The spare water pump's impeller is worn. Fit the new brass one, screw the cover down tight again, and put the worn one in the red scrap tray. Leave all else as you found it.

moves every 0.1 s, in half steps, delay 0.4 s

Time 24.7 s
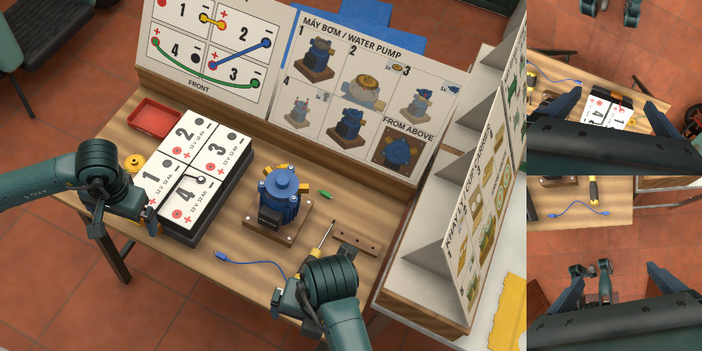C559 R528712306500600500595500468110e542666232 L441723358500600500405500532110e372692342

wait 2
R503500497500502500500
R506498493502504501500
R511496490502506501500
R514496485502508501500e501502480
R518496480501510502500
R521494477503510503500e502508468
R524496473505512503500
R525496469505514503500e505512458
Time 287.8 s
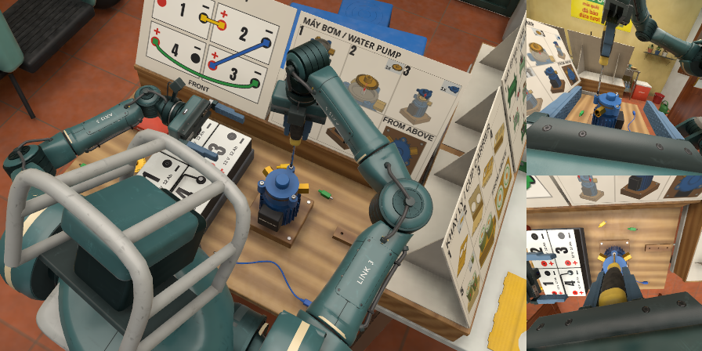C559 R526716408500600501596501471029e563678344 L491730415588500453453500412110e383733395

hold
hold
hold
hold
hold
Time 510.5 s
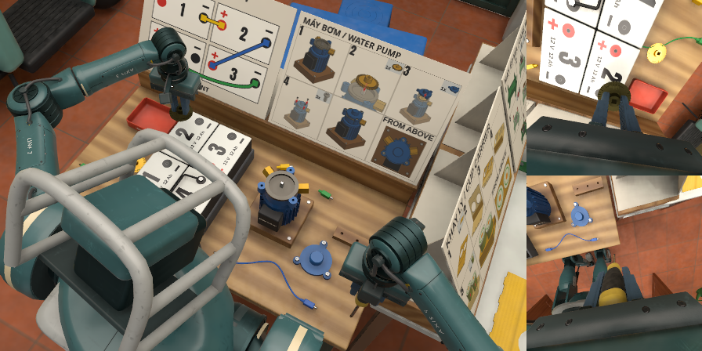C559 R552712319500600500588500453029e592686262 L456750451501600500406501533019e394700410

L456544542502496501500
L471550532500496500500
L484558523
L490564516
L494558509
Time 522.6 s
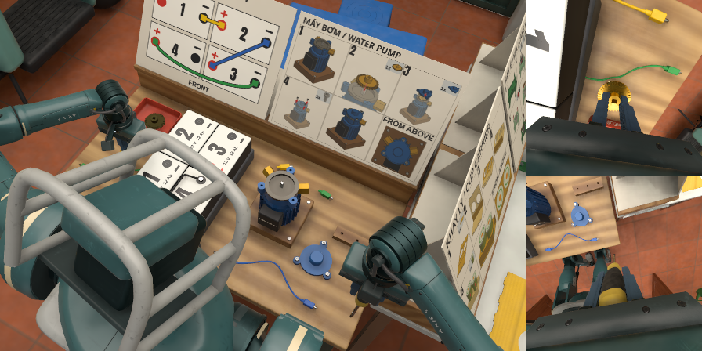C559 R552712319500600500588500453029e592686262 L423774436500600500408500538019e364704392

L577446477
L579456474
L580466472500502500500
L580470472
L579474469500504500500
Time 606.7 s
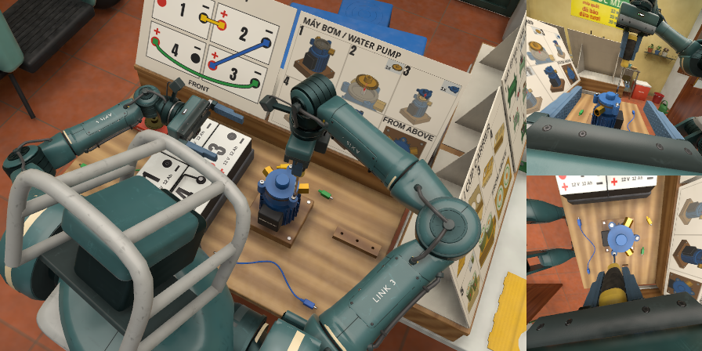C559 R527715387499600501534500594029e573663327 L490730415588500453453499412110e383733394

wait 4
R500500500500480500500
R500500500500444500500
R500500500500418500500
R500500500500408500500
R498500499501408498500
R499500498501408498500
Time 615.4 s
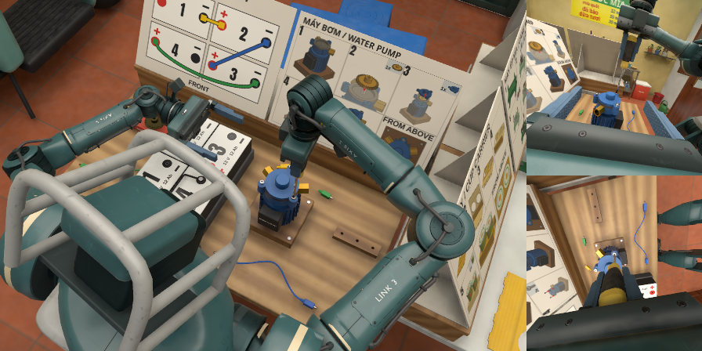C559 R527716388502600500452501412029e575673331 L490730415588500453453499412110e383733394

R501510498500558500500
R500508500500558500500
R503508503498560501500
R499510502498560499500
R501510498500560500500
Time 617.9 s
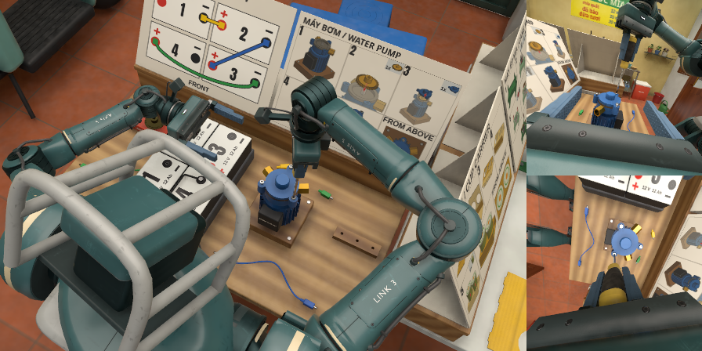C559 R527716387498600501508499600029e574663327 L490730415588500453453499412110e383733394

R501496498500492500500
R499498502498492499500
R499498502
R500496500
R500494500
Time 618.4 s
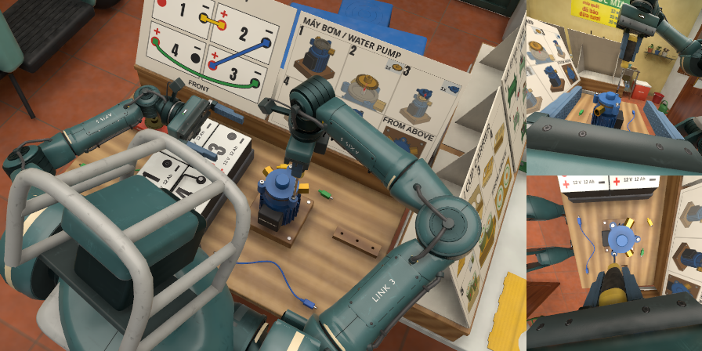C559 R527716387499600501530499595029e573662327 L490730415588500453453499412110e383733394

hold
hold
R500498500
hold
hold
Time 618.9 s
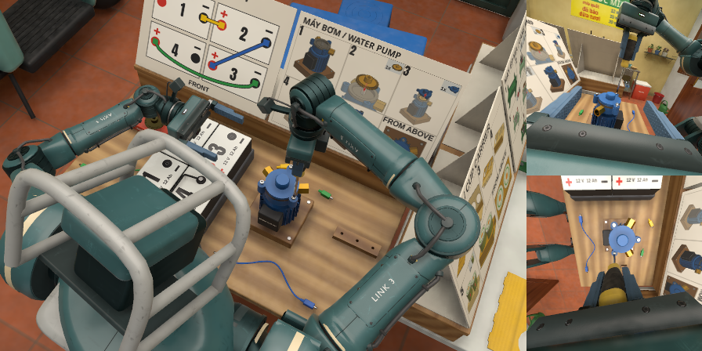C559 R527715387499600500527500596029e572661327 L490730415588500453453499412110e383733394

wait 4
R500500500500480500500
R500500500500444500500
R500500500500418500500
R500500500500408500500
R500500500500408500500
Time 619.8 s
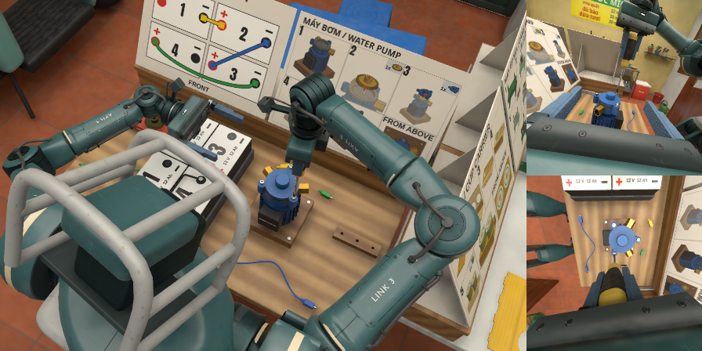C559 R527715387499600500526500597029e572661327 L490730415588500453453499412110e383733394

R501500498500408500500
R500500500500408500500
R500500500500408500500
R500500500500406500500
R502500501500406500500
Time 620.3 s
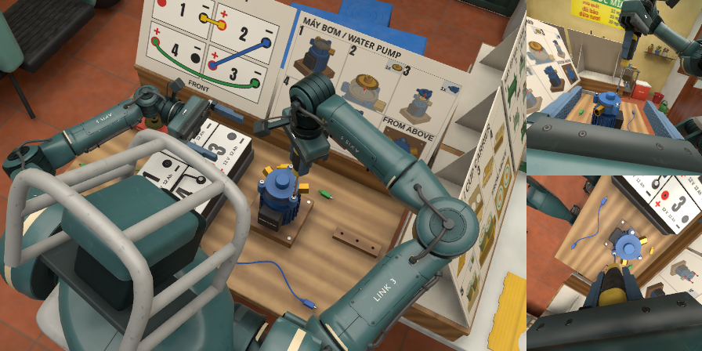C559 R527715387499600499452500588029e573666329 L490730415588500453453499412110e383733394

R500500500500408500500e501508502
R500500500500408500500
R500498500500408500500
R500500500500408500500
R500500500500408500500
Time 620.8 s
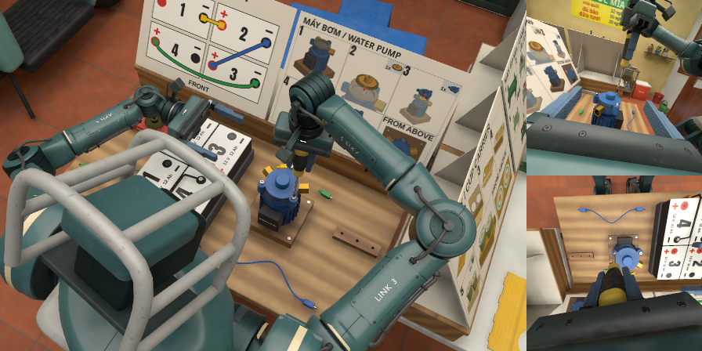C559 R527715388500600499402500521029e574670330 L490730415588500453453499412110e383733394

R498500499500406500500
R498500499500408500500
R500500500500408500500
R500500500500408500500
R500500500500408500500e502506499
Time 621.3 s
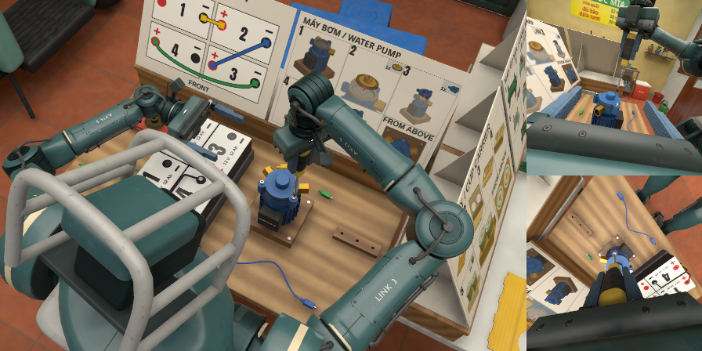C559 R527715388501600499420500440029e574673331 L490730415588500453453499412110e383733394

R502500501500408500500
R500498500500408500500e502490494
R500498500500408500500e502486494
R500498500500406500500
R501502498500408500500
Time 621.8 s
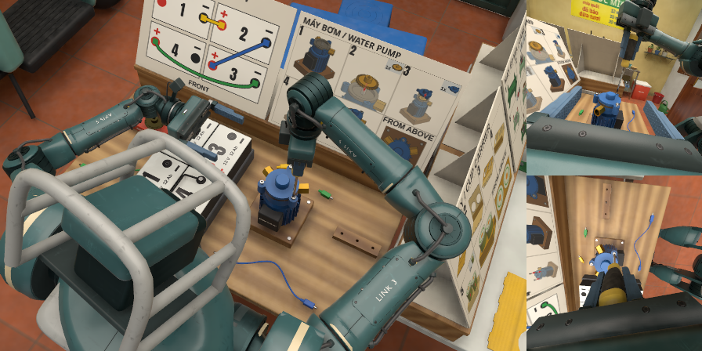C559 R527715388501600500501500400029e575677332 L490730415588500453453499412110e383733394

R502502501500408500500
R500498500500408500500
R500498500500408500500e501496498
R498500499501428498500e500480494
R498500499501464498500
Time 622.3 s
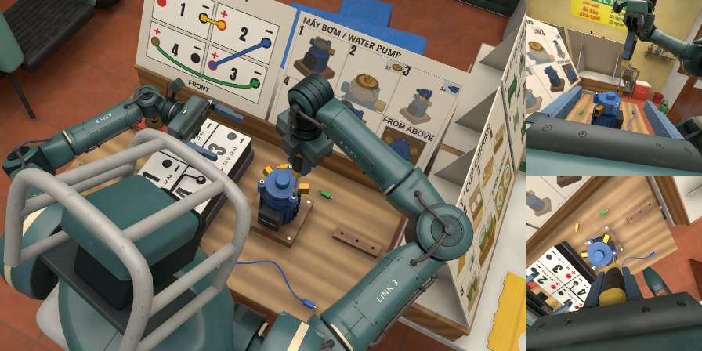C559 R527715387501600501570500429029e575676332 L490730415588500453453499412110e383733394

R500500500500490500500
hold
hold
R500498500500500500500
hold
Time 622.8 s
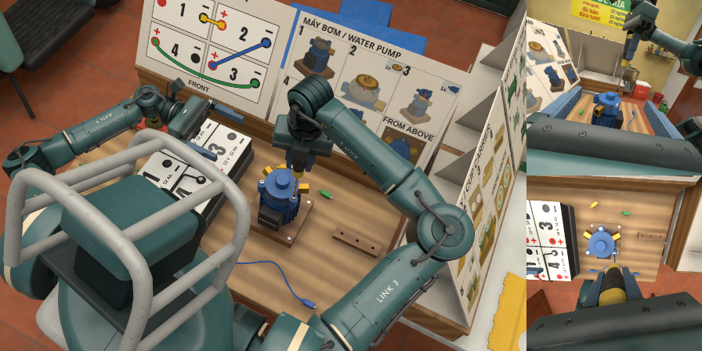C559 R527715387501600502598500479029e575675331 L490730415588500453453499412110e383732394

hold
hold
hold
hold
hold
R498500501
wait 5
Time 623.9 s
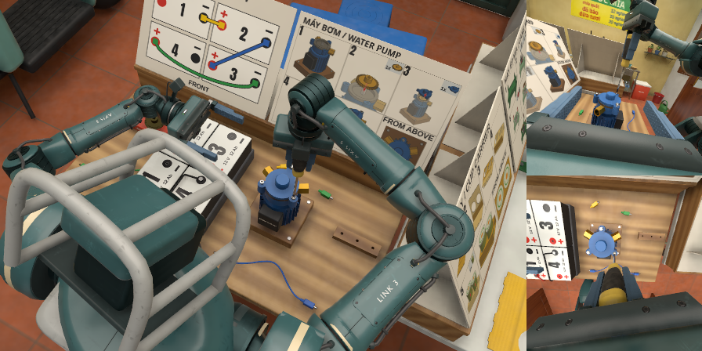C559 R527715388500600502598500480029e575675331 L490730415588500453453499412110e383732394

hold
hold
R502502501
R502506501
R501506498
R500506500
R500506500
R500506500
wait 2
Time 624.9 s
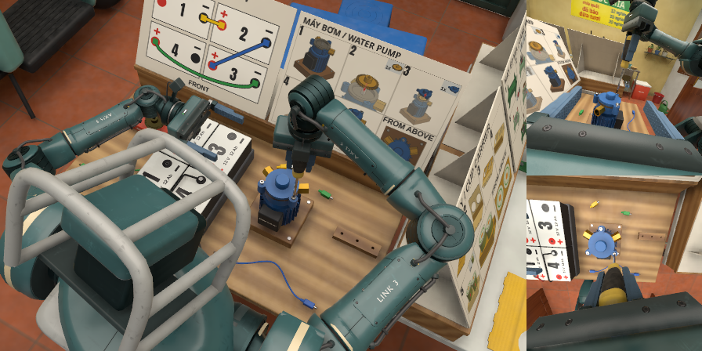C559 R527716388500600502598500479029e575676331 L490730415588500453453499412110e383732394

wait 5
R500508500
hold
R500510500500512500500
R500510500500536500500
R500508500500552500500
R500508500500558500500
R500508500500560500500
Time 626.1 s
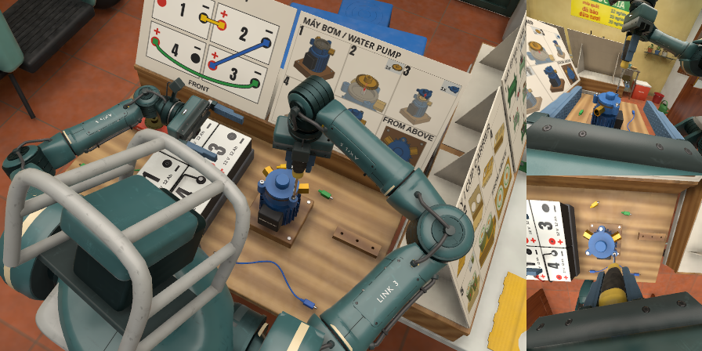C559 R527716387500600502597500476029e576676331 L490730415588500453453499412110e383732394

R502508501499560502500
R502508501499560502500
R499508502498560499500
R499510502498560499500
R500510500500560500500
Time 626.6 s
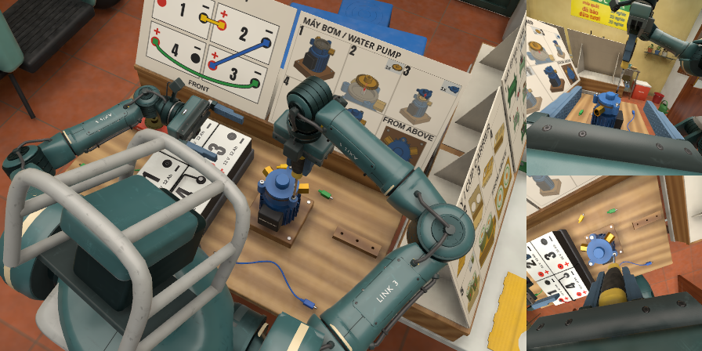C559 R527717388501600502573501432029e575675331 L490730415588500453453499412110e383732394

R500508500500560500500
R500508500500560500500
R500510500500560500500
R500510500500560500500
R502510501499560502500
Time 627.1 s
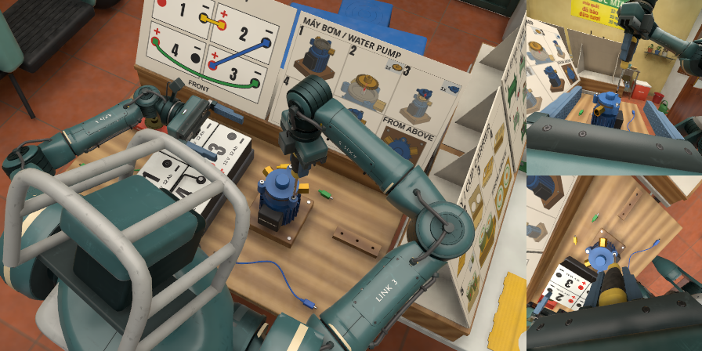C559 R527717388501600501527501404029e575673331 L490730415588500453453499412110e383732394

R502508501499560502500
R500510500500560500500
R500510500500558500500
R500508500500558500500
R500508500500560500500
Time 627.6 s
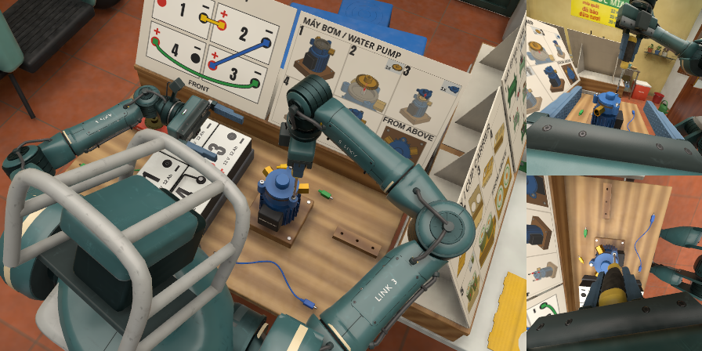C559 R527717388501600500473500404029e575672331 L490730415588500453453499412110e383732394

R500510500500560500500
R500510500500560500500
R500510500500560500500
R500508500500560500500
R500508500500560500500
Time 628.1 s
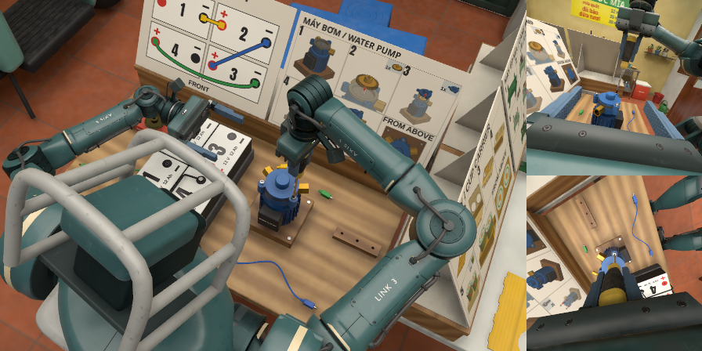C559 R527717388501600500431501427029e574670330 L490730415588500453453499412110e383732394

R502510501499560502500
R502510501499560502500
R500510500500560500500
R499508502498560499500
R499510502498560499500
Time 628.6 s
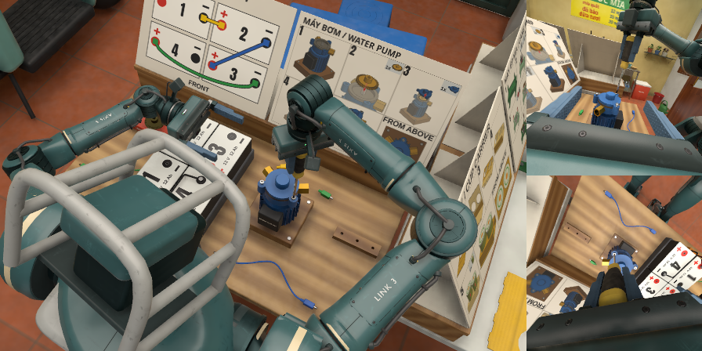C559 R527717387501600500404501473029e574669330 L490730415588500453453499412110e383732394

R500510500500560500500
R500510500500558500500
R500508500500558500500
R500510500500560500500
R500510500500560500500
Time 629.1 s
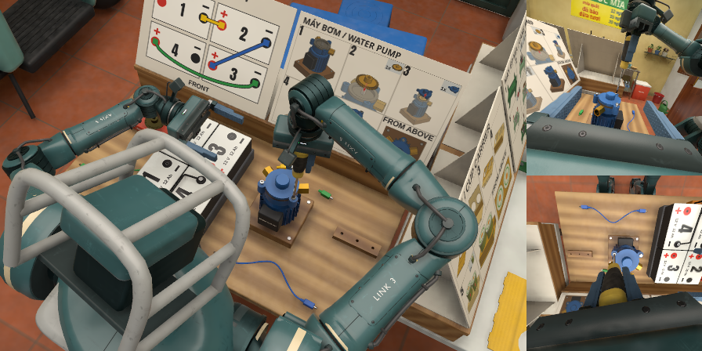C559 R527717388500600499404500527029e574667329 L490730415588500453453499412110e383732394

R502510501499560502500
R502508501499560502500
R500510500500560500500
R501510498500560500500
R499510502498560499500
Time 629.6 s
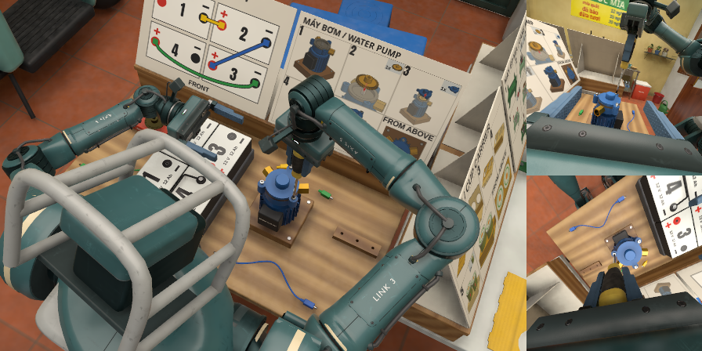C559 R527717387499600500431500573029e573664328 L490730415588500453453499412110e383732394

R499510502498560499500
R499510502498560499500
R500510500500560500500
R500510500500560500500
R501504498500544500500
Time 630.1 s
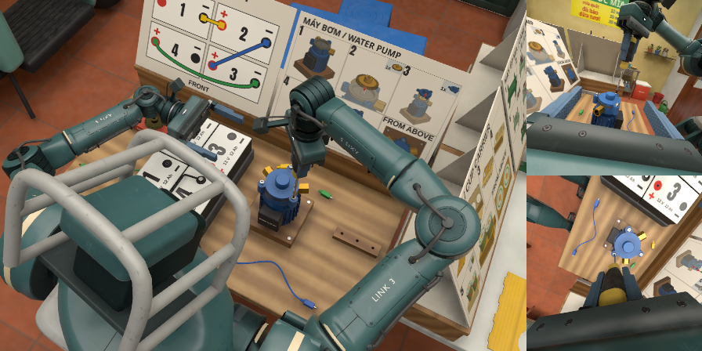C559 R527717387499600500479500598029e573662327 L490730415588500453453499412110e383732394

R501498498500516500500
R501498498500498500500
R500498500498492499500
R500498500498494499500
R500496500
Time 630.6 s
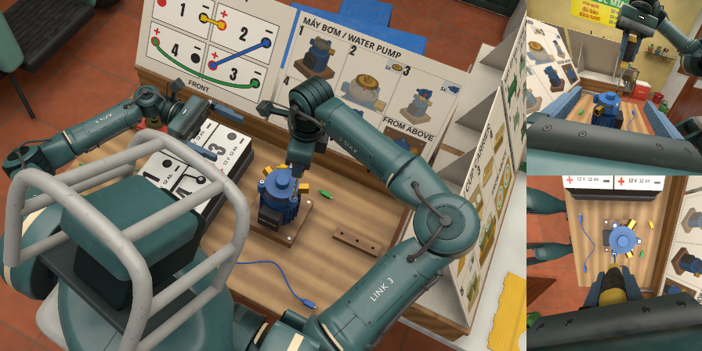C559 R527717387499600501525499597029e572659327 L490730415588500453453499412110e383732394

R501496498500498500500
R500494500
R500496500
hold
hold
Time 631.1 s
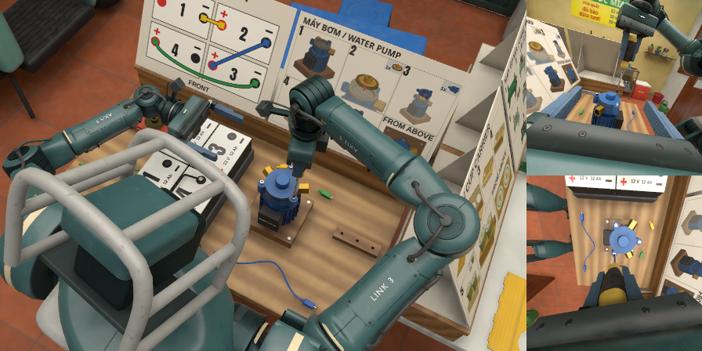C559 R527716387499600500520500598029e572659327 L490730415588500453453499412110e383732394

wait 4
R500498500500480500500
R500498500500444500500
R500500500500416500500
R502500501500408500500
R502500501500408500500
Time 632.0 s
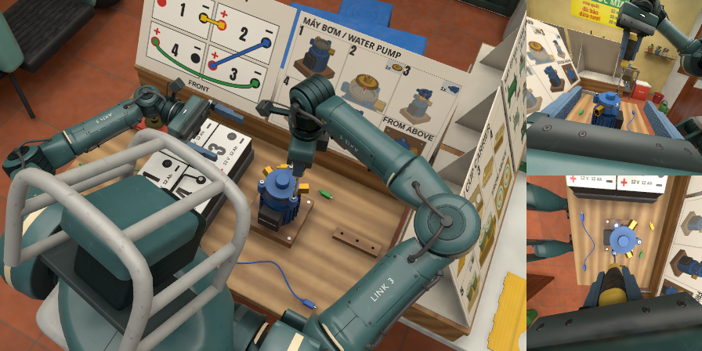C559 R527716387499600500520500598029e572659326 L490730415588500453453499412110e383732394

R502500501500408500500
R500500500500408500500
R498500499501408498500
R498500499501410498500
R500500500500406500500e501510504
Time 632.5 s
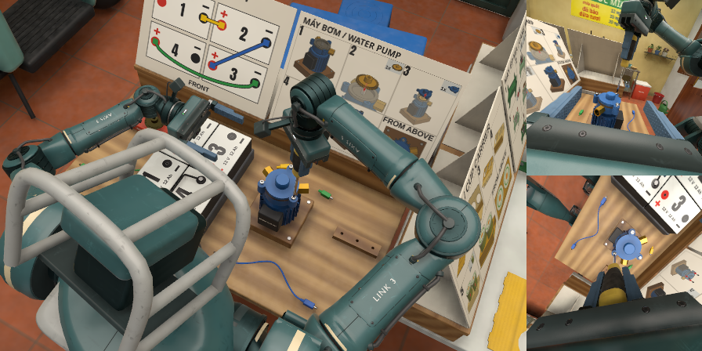C559 R527715387499600500452500588029e573664328 L490730415588500453453499412110e383732394

R500500500500406500500
R500498500500408500500
R500500500500408500500
R500500500500408500500
R501500498500408500500
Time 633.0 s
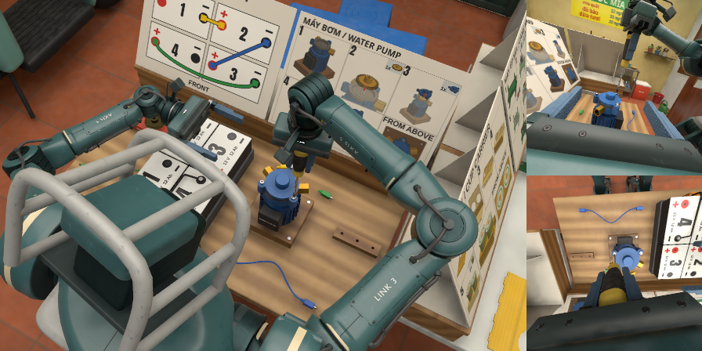C559 R527716387500600499402500522029e574668330 L490730415588500453453499412110e383732394

R500500500500408500500
R502500501500408500500
R502500501500406500500e499506502
R502500501500406500500
R499498502500408500500
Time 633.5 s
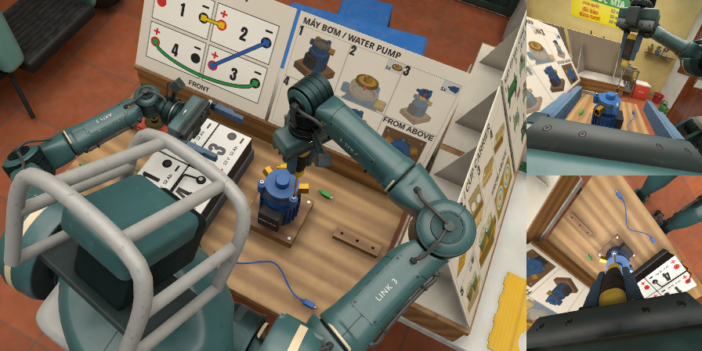C559 R527715387501600500419501441029e575672331 L490730415588500453453499412110e383732394

R500500500500408500500
R498500499501408498500
R498500499501408498500
R500500500500408500500
R499500502498408499500e502500501
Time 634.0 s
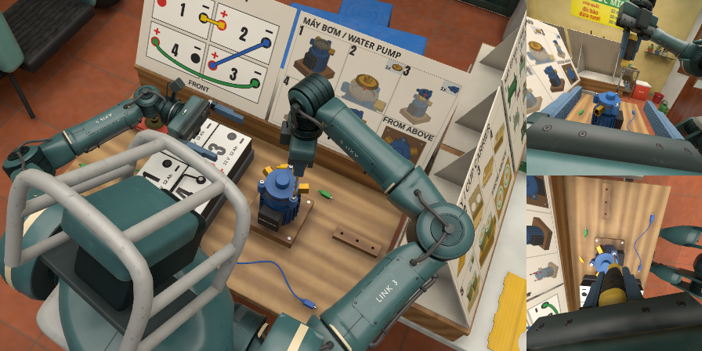C559 R527715388501600501491501400029e575675331 L490730415588500453453499412110e383733394

R502500499500408500500e501484496
R500500500500408500500
R498500499500408500500
R500500500500428500500
R500498500500464500500
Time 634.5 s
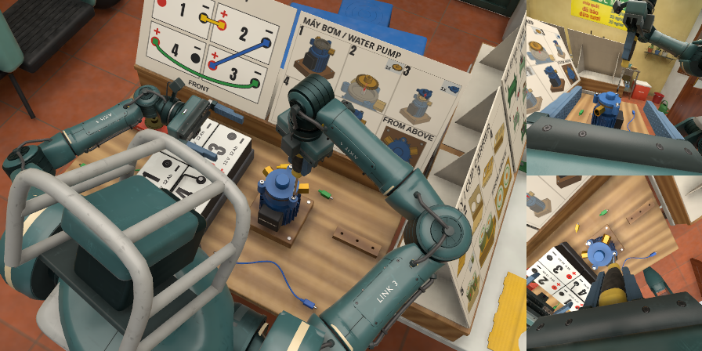C559 R527716388501600501569500428029e575677332 L490730415588500453453499412110e383732394

hold
hold
hold
R500500500
hold
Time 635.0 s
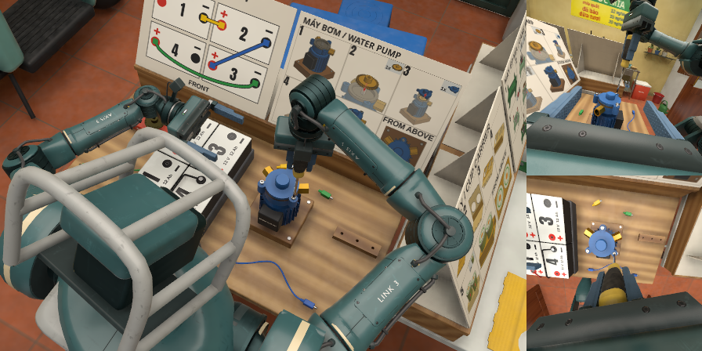C559 R527715387500600501599501487029e576678332 L490730415588500453453499412110e383732394

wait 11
R498500501
R498504501
R500506500
R502506501
R500504500
R500506500
hold
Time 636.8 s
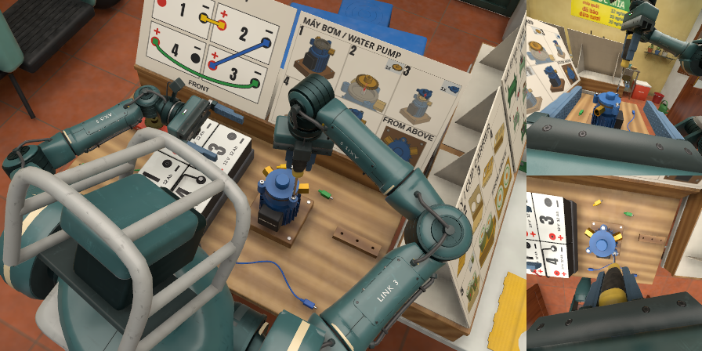C559 R526716388500600501599500486029e575678332 L490730415588500453453499412110e383732394

hold
hold
hold
hold
hold
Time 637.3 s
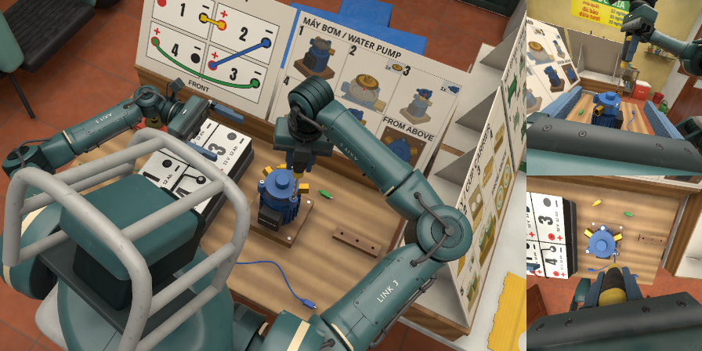C559 R527716388500600502599500486029e576678332 L490730415588500453453499412110e383732394

R500506500
R500508500
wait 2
R500510500500512500500
R500510500500534500500
R500508500500552500500
R498508499500560500500
R498508499500560500500
